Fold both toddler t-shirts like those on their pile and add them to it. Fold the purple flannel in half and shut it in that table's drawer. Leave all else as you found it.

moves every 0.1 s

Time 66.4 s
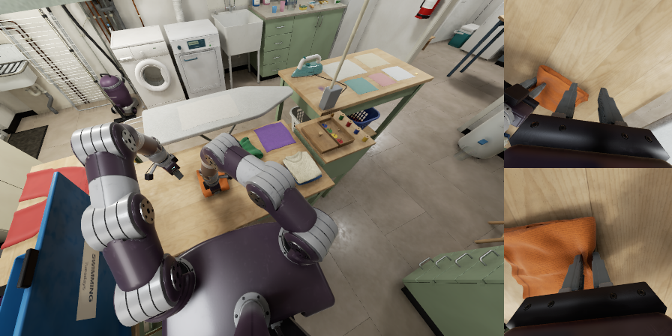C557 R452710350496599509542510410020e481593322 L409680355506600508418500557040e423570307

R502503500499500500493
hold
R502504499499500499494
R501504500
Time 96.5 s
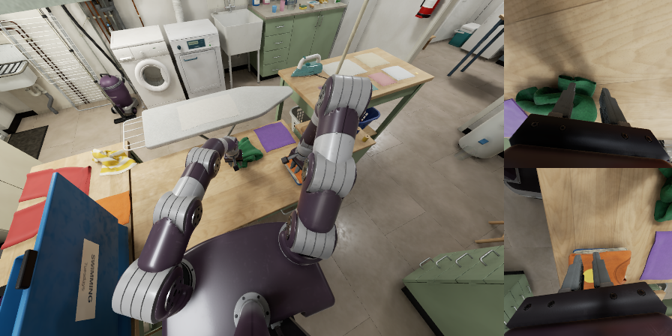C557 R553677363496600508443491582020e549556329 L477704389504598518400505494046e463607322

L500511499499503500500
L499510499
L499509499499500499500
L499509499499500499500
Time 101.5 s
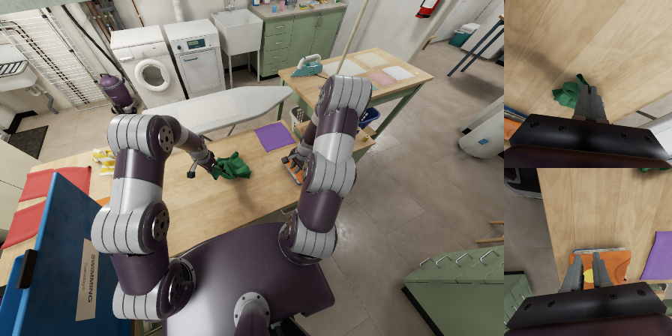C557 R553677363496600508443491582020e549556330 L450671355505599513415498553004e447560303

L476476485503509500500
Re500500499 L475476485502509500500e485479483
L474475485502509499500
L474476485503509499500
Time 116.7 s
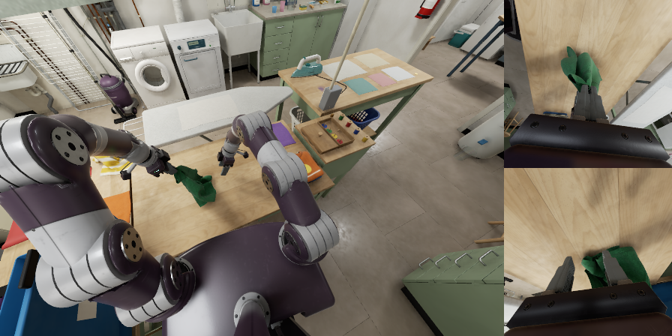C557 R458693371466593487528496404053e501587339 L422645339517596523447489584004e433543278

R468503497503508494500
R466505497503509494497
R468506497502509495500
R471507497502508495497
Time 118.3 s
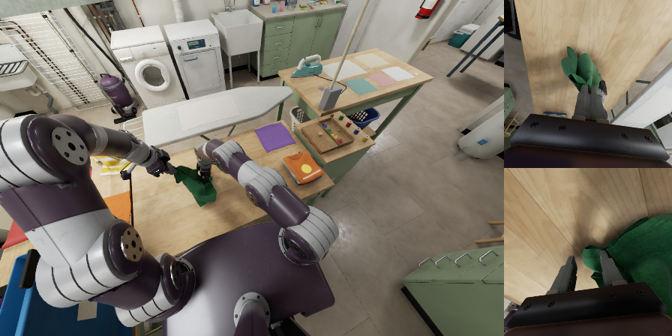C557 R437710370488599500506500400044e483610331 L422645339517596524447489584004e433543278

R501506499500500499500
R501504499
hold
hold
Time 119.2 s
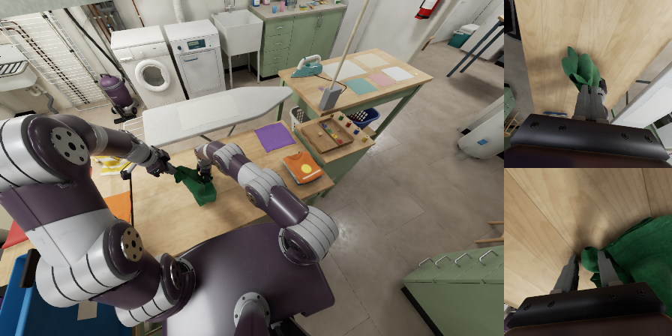C557 R437711370489599499506499400036e483613331 L422645339517596524447489584004e433543279

hold
hold
R501501499501500499493
hold
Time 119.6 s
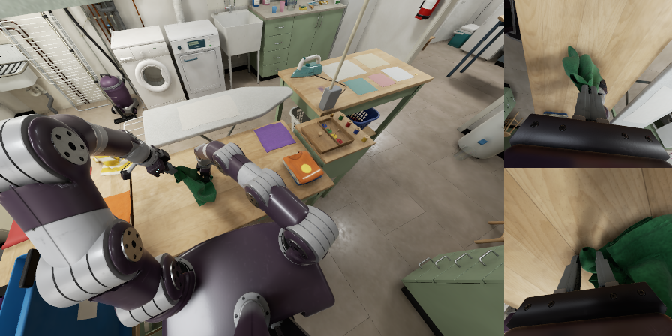C557 R437711370490599499505500400029e483613331 L422645339517596524447489584004e433543279

hold
hold
R502501499500500500492
hold
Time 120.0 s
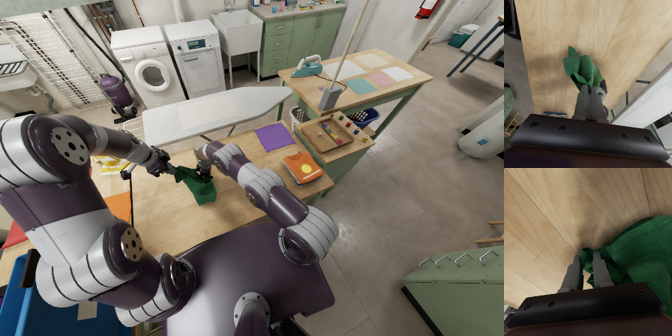C557 R437711370490599499505499400022e483613331 L422645339517596524447489584004e433543279

hold
hold
R502501499501500500493
hold
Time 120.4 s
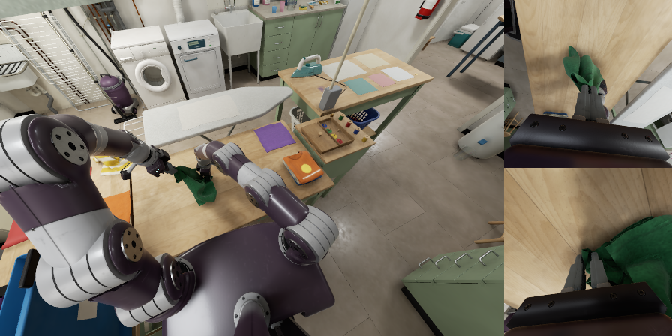C557 R437711370490599499505500400015e483612331 L422645339517596524447489584004e433543279

R501501499
hold
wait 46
R502501499500500500494
hold
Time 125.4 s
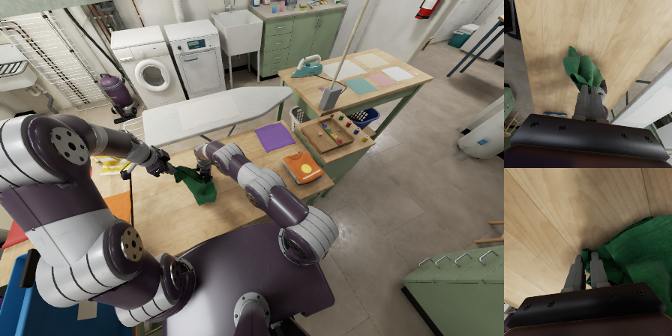C557 R437711370490599499505500400008e483612330 L422645339517596524447489584004e433543279

R501500499500500500497
hold
hold
hold
R502500499
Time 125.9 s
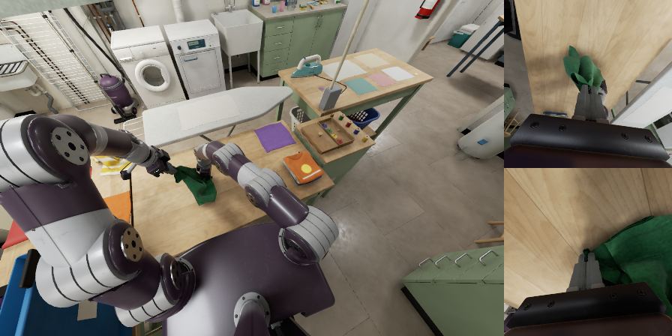C557 R437711370490599499505500400004e482612330 L422645339517596524447489584004e433543279

R502500499500500500490
hold
hold
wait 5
R503497499501498501500 L501499499
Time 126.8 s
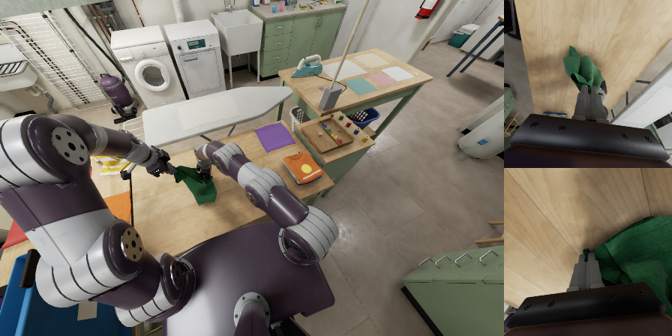C557 R437711370490599499505500400004e483612330 L422645339517596524447489584004e433543279

R505492499501497502500 L501499499500501500500
R508484498501497503500
R511479498501497503500 L501499499
R513476498501497502500
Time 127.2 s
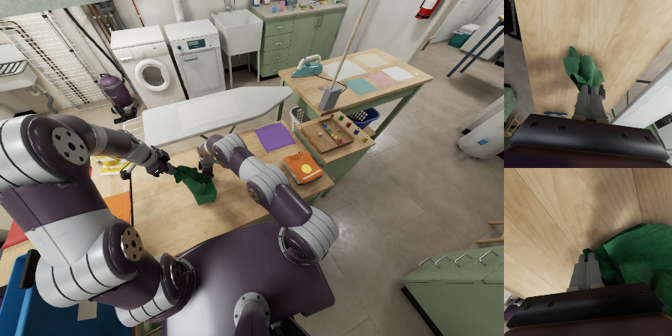C557 R441705369485599501510502401004e484603331 L422645339518596523448489585004e433543279

R513475499500497502500 L501499499500501501500
R515475499500496502500
R517476499500495501500 L501499499500501500500
R521475500501495501500 L501498499501501500500
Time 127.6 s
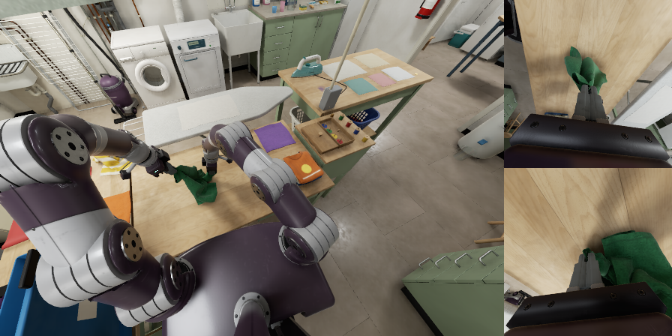C557 R447695369483599501515503401004e488591331 L421645339517596523449489585004e433543279

R524472500501495501500
R527471500501495501500 L501498498500501500500
R528470500501495501500 L501498499500501500500
R530471501500495502500 L501498499500501501500
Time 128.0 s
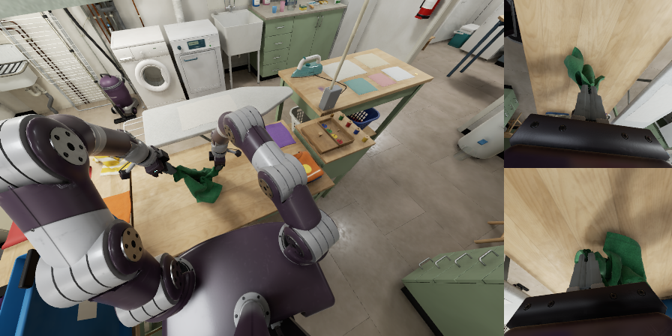C557 R458683370480598502522506403004e496577331 L421645339518596523450488586004e433543278

R531471502500495502500 L501498499500501501500
R531472502501494501500 L501497499
R530473501501494501500 L500497499501501500500
R528474502501495501500
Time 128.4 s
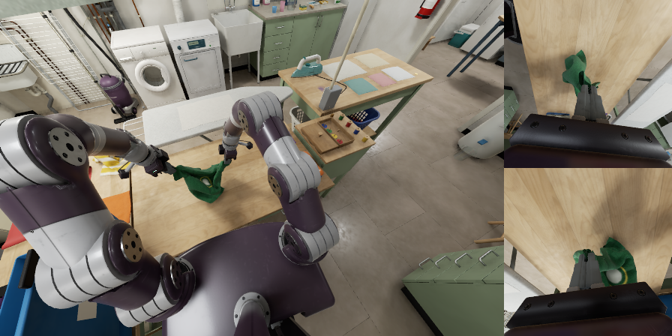C557 R470672371477597501529508405004e506566329 L421644338517596523451488586004e433542278

R527476503500495501500 L500498499500501500500
R526477503500496501500
R526477504500497501500 L500498499500501501500
R526477504501498501500
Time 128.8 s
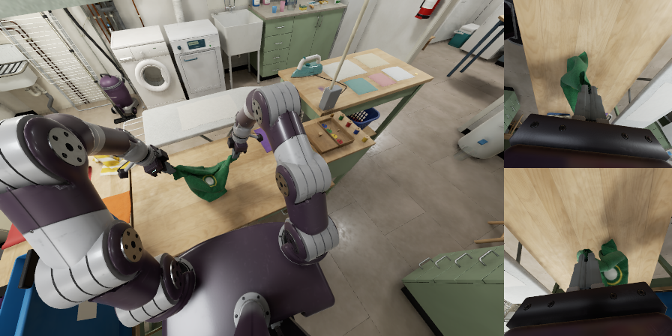C557 R480662373475597501533509406004e514559327 L421644338517596523452488587004e433542278

R527476503
R528476503500498501500 L500498499500501500500
R528477504500498501500 L500497499
R527478505501498501500 L500497499501501500500
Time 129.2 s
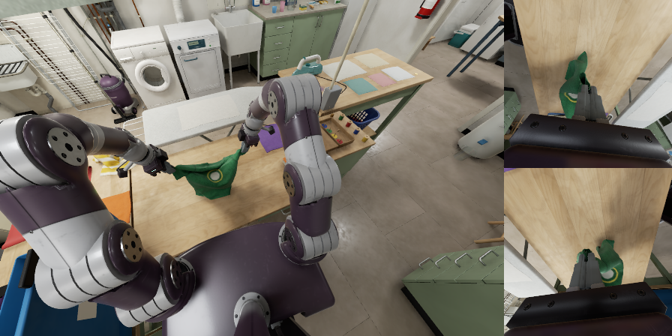C557 R492653375473596501535511407004e522553324 L421643338517596523453488587004e433542278

R526478505
R525479504501498500500 L500498498500501500500
R522482503500498501500 L499498498
R519486503500498501500 L499498499500501500500
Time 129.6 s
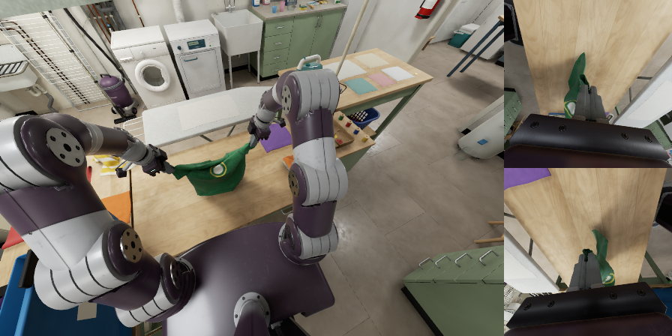C557 R501645377472596502537512408004e528549321 L420643338518596523454487588004e433542277

R516488503
R511491502501498501500 L500499499500501501500
R507493500
hold
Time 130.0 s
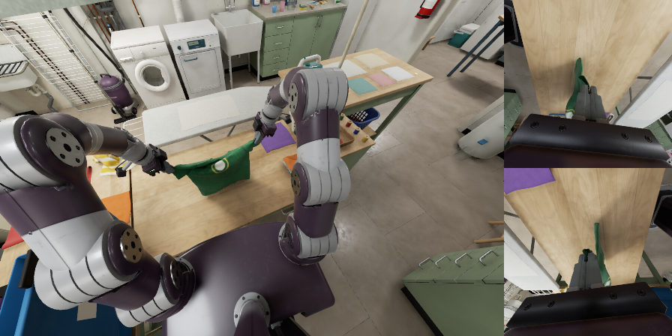C557 R505642378471596502538513409004e531548320 L420643338517596523455487588004e433542277

hold
hold
hold
hold
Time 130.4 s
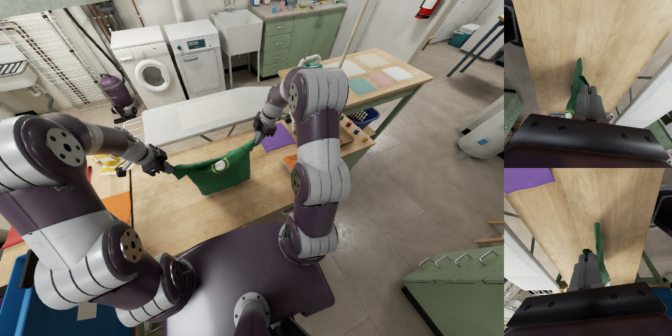C557 R505642378471596502538513409004e531548320 L420643338517596523455487588004e433542277

L501499499
hold
L501500499
hold
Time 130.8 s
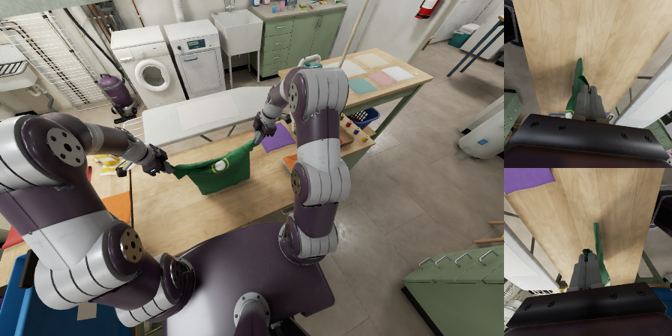C557 R505642378471596502538513409004e531548320 L420643338517596523455487588004e433542277

hold
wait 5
R502497499503500501500 L500497500503500501500
R503495498505501502500 L499494501505499502500
R504491497505501503500 L498490501505499502500
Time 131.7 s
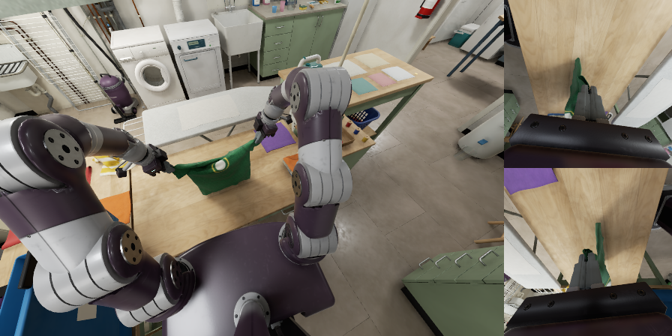C557 R506642378470595505538517409004e532547318 L420642339516595526454483587004e434541276

R505488496505501502500 L497488502505499502500
R506486496505501502500 L496487504505499502500
R506486496505501502500 L496486505505499502500
R506486496505501503500 L496486505506498503500
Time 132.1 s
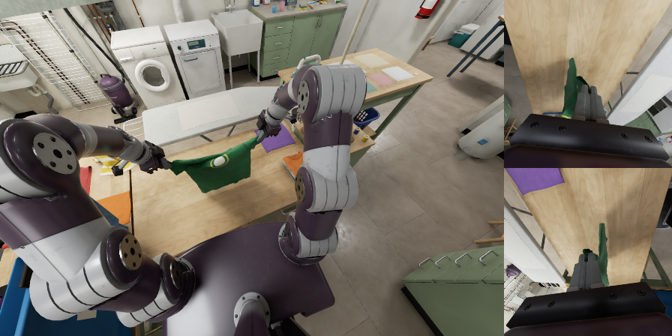C557 R508636377467593512535525410004e534543313 L419637341512594533453476585004e435539273

R506487496505502502500 L496487504506498503500
R505490497505502502500 L497490502505499503500
R503493497505501502500 L498493501505499502500
R501496499 L499496500
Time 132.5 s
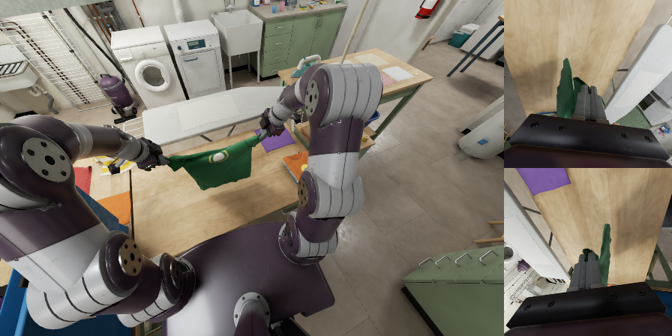C557 R510633376464591520532532411004e536540308 L417633342508591540452468582003e436538269

hold
R500499499
hold
hold
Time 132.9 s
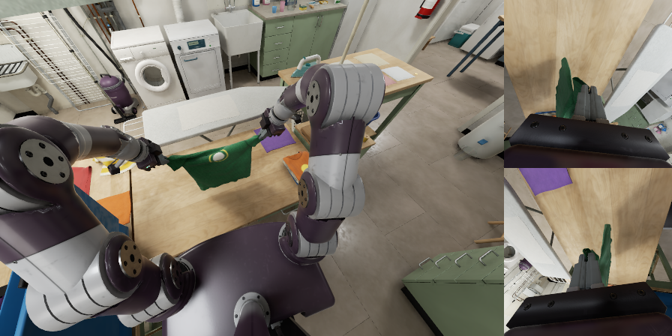C557 R510632376464591520532533411004e536540307 L417633342508591541452468582003e436538269

hold
hold
R500499498
hold
hold
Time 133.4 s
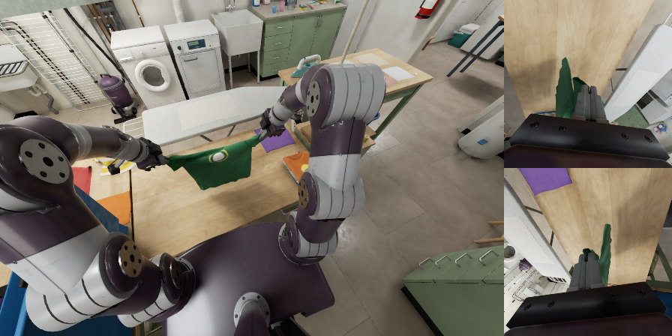C557 R510632376464591520532533411004e536540307 L417633342508591541452468582003e436538269

R500499499
hold
R500499499501500501500
B502499501
B511495507
B525489516
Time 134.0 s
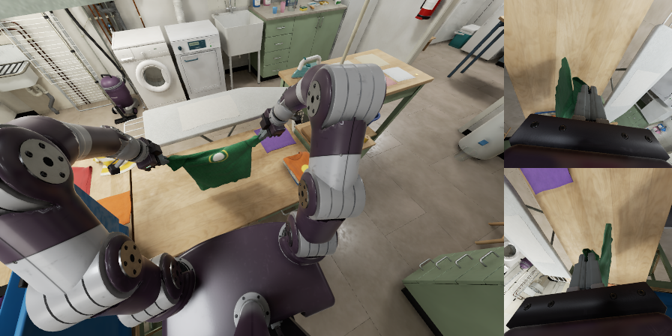C557 R510632376463590521532534411004e536540309 L417632343508591541452467582003e436538271

B538484525
B547480530
R500502506499500500500 B549479531
B545481528
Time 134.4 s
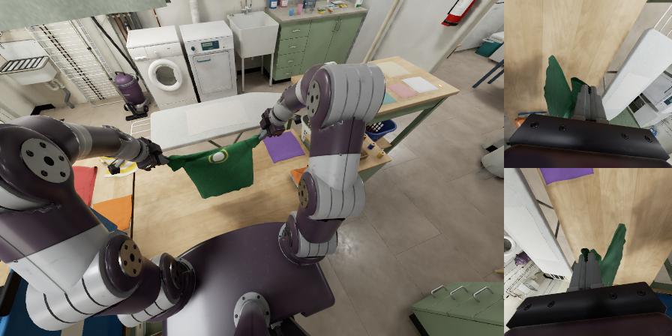C557 R510632376463591521532533411004e536540307 L417633342508591541452468582003e436538269

R500498497 B534486521
B519492512
hold
L499498494
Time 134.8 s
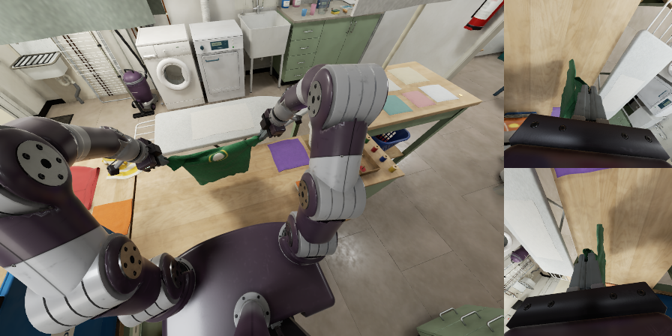C558 R510632374463591520532533411004e536540304 L417633341508591540452468582003e437538266

hold
hold
hold
hold
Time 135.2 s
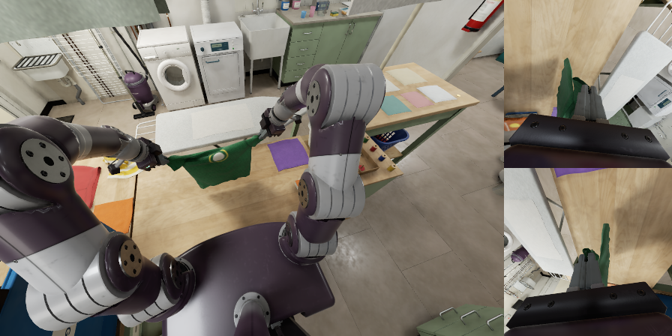C557 R510632376463591521532533411004e536540307 L417633342508591541452468582003e436538269

hold
hold
hold
hold
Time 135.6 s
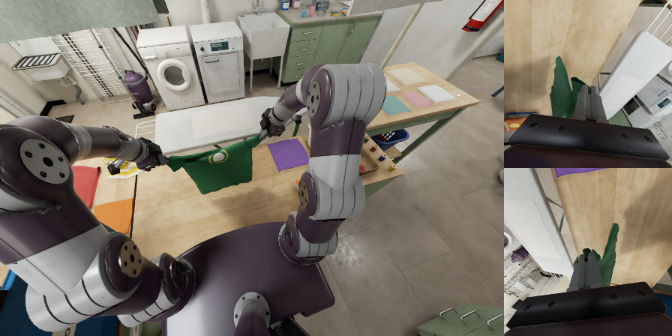C557 R510632376463591521532533411004e536540307 L417633342508591541452467582003e436538269

hold
R500500500
hold
hold
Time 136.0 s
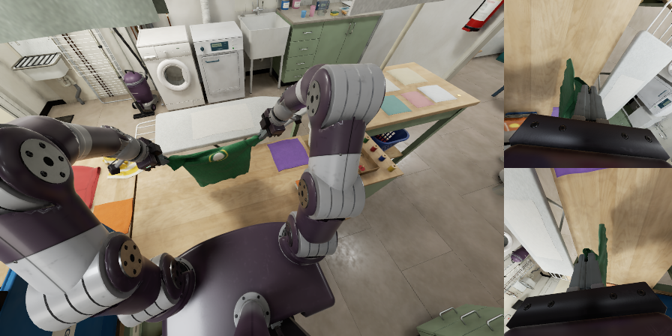C557 R510632376463591521532533411004e536540307 L417633342508591541452468582003e436538269

hold
hold
hold
hold
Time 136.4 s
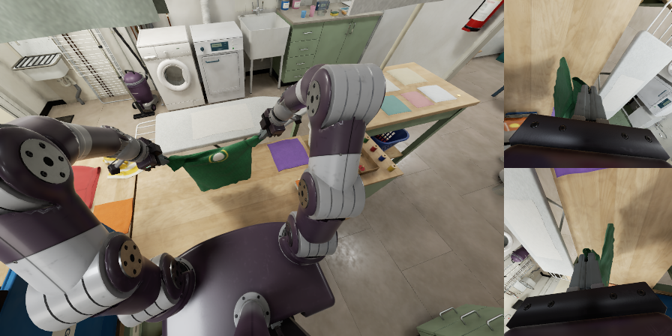C557 R510632376463591521532533411004e536540307 L417633342508591541452468582003e436538269

hold
hold
hold
hold
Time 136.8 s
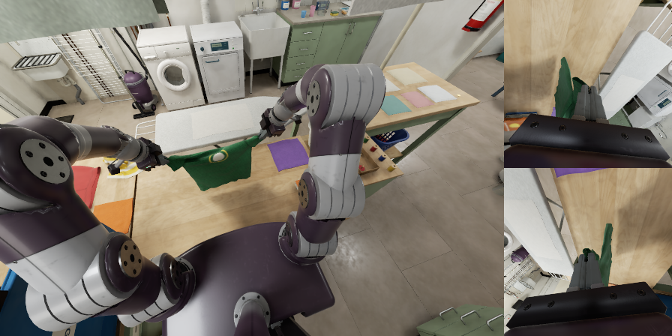C557 R510632376463591521532533411004e536540307 L417633342508591541452468582003e436538269

hold
hold
hold
hold
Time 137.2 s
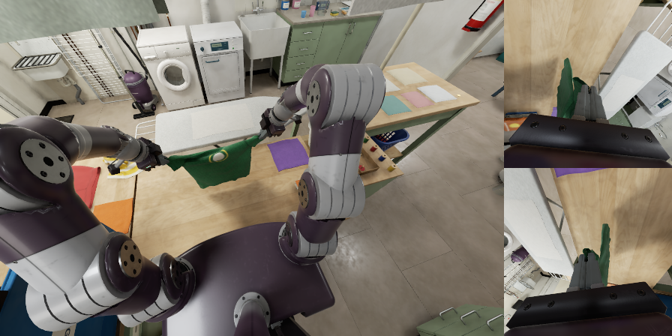C557 R510632376463591521532533411004e536540307 L417633342508591541452468582003e436538269

hold
hold
hold
hold
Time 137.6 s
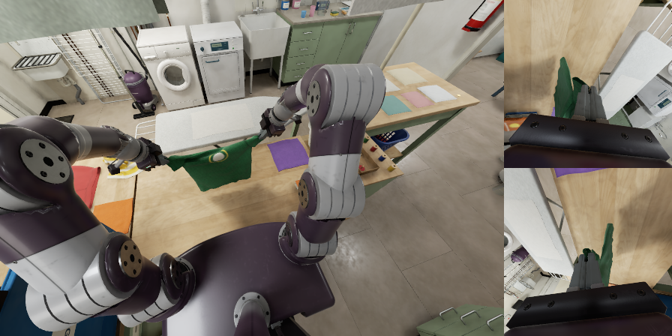C557 R510632376463591521532533411004e536540307 L417633342508591541452468582003e436538269

hold
hold
hold
hold
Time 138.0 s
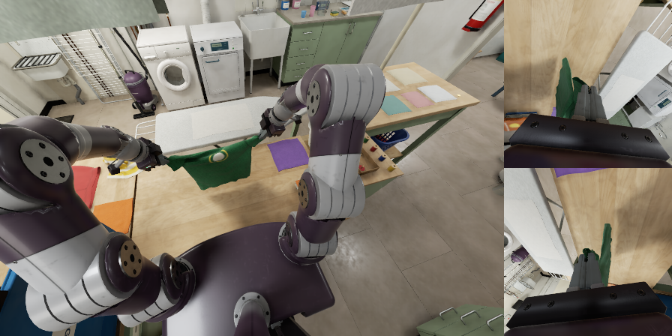C557 R510632376463591521532533411004e536540307 L417633342508591541452468582003e436538269

hold
hold
R499499504501502500500 L498500505501501501500
R497499510502504501500 L495500513503503501500
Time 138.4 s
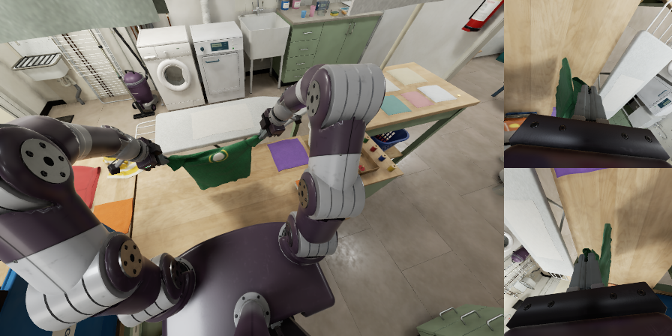C557 R509632377463591521531533411004e535540308 L417633343508591541453467582003e436538270

R495500519503505501500 L491500522503503501500
R493500526504505501500 L487500529503503501500
R491500531504505501500 L484500535504503501500
R491500533504505501500 L484500538504504501500
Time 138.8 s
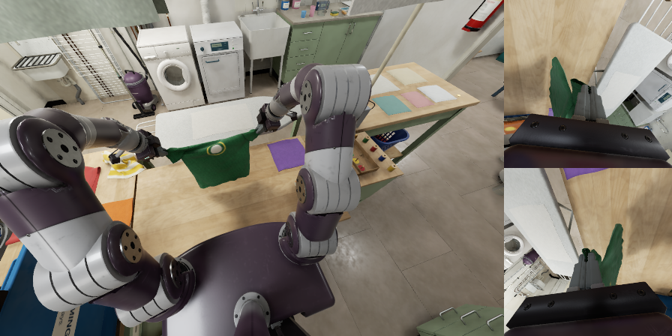C557 R506633387464589527524537410004e534543313 L412633355509590544457464583003e432543278

R491500531504505501500 L485499536505503502500
R492500528504505501500 L488500532505503502500
R493502524504504501500 L490501527505501502500
R494505522505502501500 L492504523505500501500
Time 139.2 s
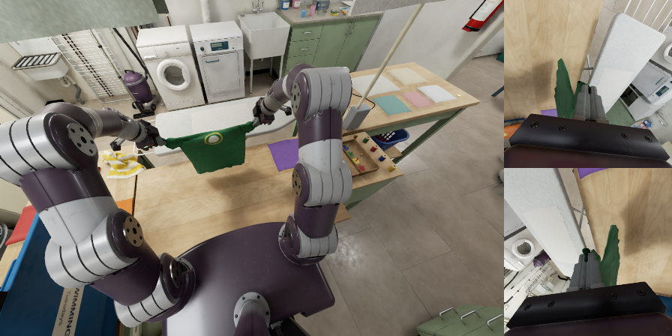C557 R503634399465588533517541410004e532548320 L406634368509587548461459583003e427549287

R494508521505501501500 L493508520505499501500
R495510520505501501500 L494511518504499502500
R496512515505501502500 L496513514504499502500
R497514509504501502500 L497513509504499501500
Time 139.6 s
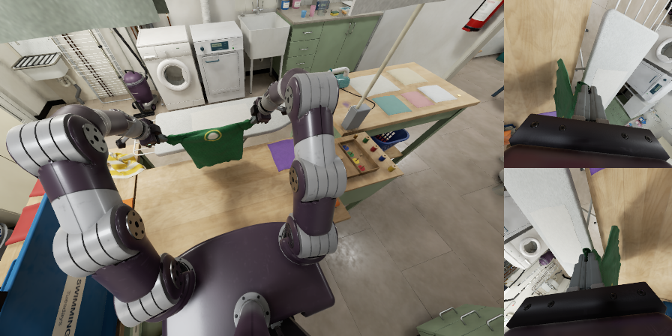C557 R500639407464585538516546413004e531553326 L403639376507585552461454580003e425554292

R500514501 L500514502
R502514495 L501513495
R503515489500500499500 L503514489499500500500
R504516485499500499500 L505515484
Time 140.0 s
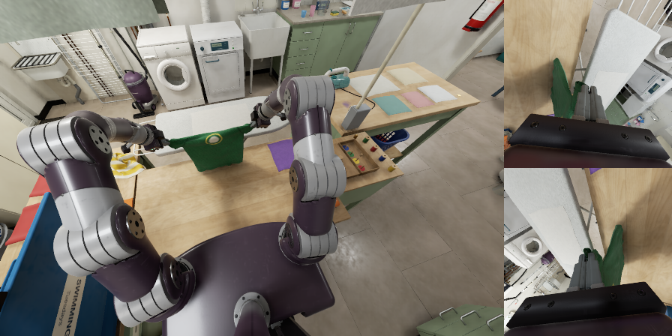C557 R501645406464584540515547413004e530555327 L404645376507584553461453579003e424556293

R505516482498500499500 L506517481498500500500
R507517480 L506518479
R507518479498499499500 L506518479498501500500
R507519478 L507519478498501499500
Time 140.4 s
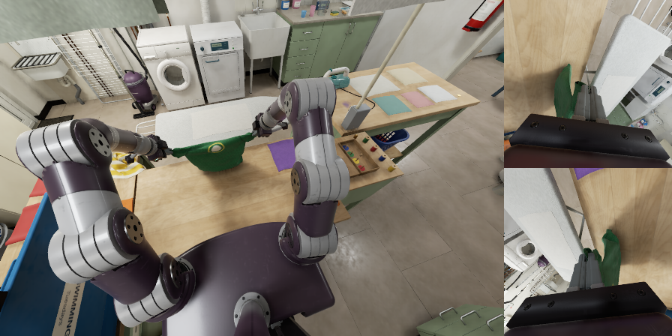C557 R503653399464586537516545412004e531556326 L406653368507586551461455580003e425557292

R507521477497499499500 L507520477497501499500
R507522475497499499500 L507521475497501499500
R508522473496499499500 L508523473496501499500
R509523471496499499500 L508523471496501499500
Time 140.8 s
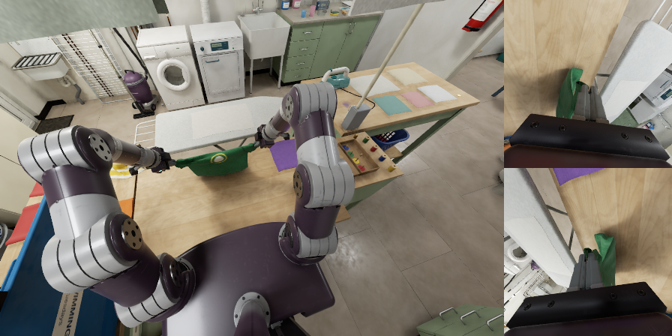C557 R506662389465588533518541410004e532558325 L409662358509588547462459583003e424559290

R509524469496499499500 L509524469496501499500
R509524468496499499500 L510524468496501499500
R509523468496499498500 L510524468496501499500
R510523469496499498500 L509523469496502499500
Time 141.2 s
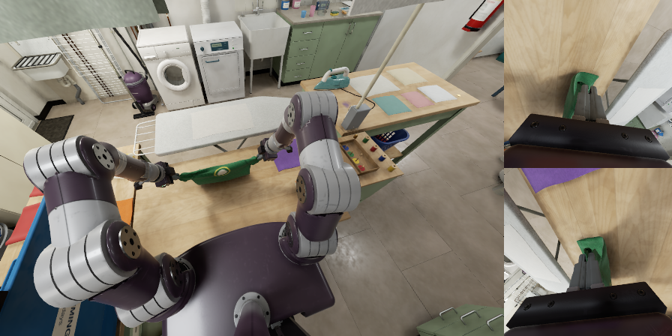C557 R510672376466590528520535409004e533561324 L413673346512590542462465585003e425562288

R509523469495499499500 L509522470495502499500
R509523469495498499500 L509522469494502498500
R509522470495498498500 L510523469494501498500
R510522470494498498500 L510522469494501498500
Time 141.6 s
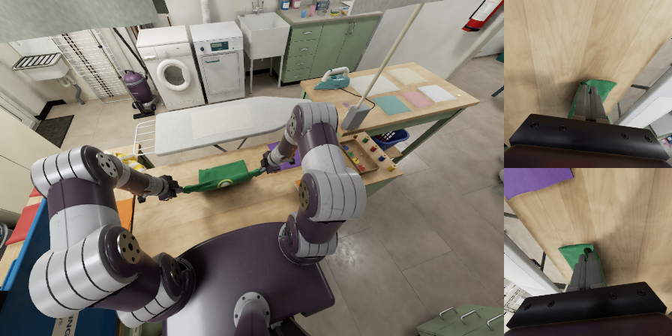C557 R514682364467592521522529407004e535567321 L417682334515592535463472589003e424567286

R510522469494499498500 L510522468494502499500
R509521469494499498500 L509521469494502499500
R509518471494498498500 L509519471494502499500
R509516472494498498500 L508516473495502498500
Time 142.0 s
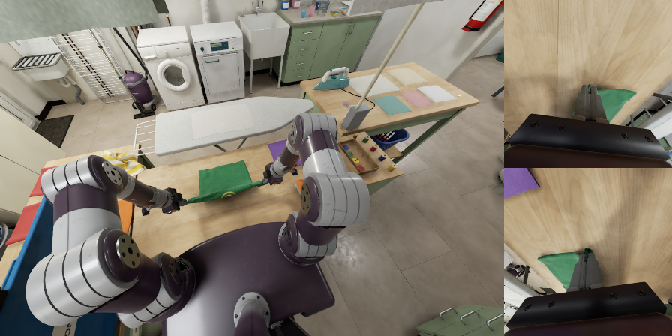C557 R518691352469594512525520405004e537572320 L421691321518595527465480592003e424572285

R508514473495499498500 L508514474495501498500
R508513473495499498500 L508513474495501499500
R508513473495498498500 L508513474495501499500
R508512474495498498500 L508512474495502499500
